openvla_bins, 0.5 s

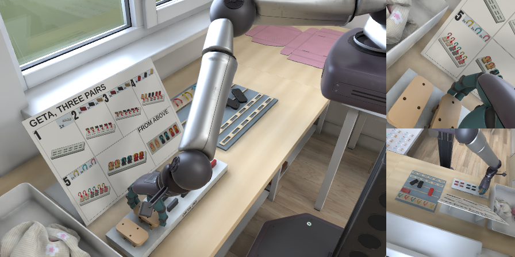R -108 203 788, -2 78 63, -80 -39 45, 75, tips 15 2 124, 23 92 125, 7 92 125, -10 43 56, -22 42 51. Base. Camera 703, 0 -79 -61

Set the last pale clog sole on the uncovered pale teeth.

127 132 132 132 130 125 161 128 128 128 128 128 128 128 128 128 128 128 128 128 128 128 128 128 128
